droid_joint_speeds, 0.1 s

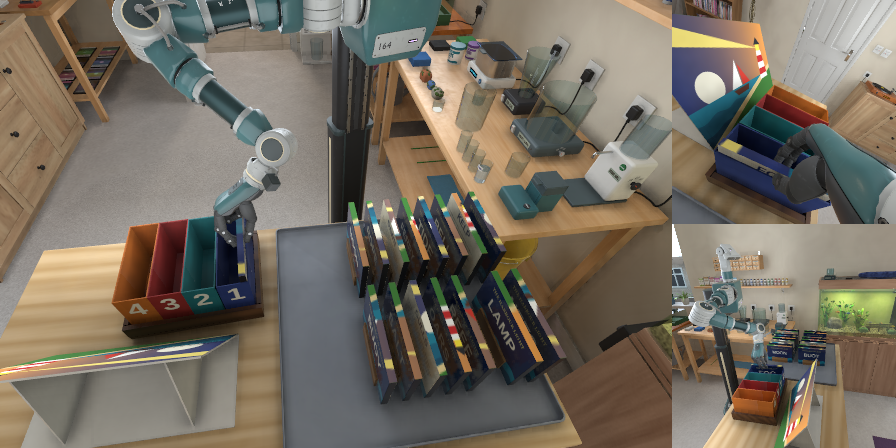R joints 86 94 -123 127 -148 87 -22, 322 -469 149, 26 -8 -96, -22 -98 2, 10, tips 14 33 124, 24 58 125, 6 58 125, -11 43 56, -22 42 51. Torso joints 845. Base. Camera 844 -474 757, -60 27 -76, 40 92 1

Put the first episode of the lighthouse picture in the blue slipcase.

[0.03, 0.03, 0.05, 0.03, 0.04, 0.04, -0.07, 0.88, 0.000, 0.000, 0.000, 0.001, 0.011, -0.001, 0.000, 0.000, 0.000, 0.000, 0.000, 0.000, 0.000, 0.000, 0.000, 0.000, 0.000, 0.000, 0.00]
